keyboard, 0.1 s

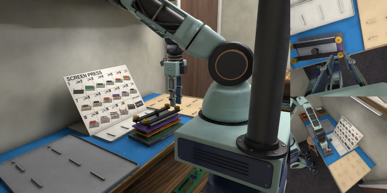R 124 293 923, 0 100 0, 63 0 77, 36. Base. Camera 430, -1 28 96, 100 5 0

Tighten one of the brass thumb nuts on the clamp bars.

> a4 r4 s4 q12
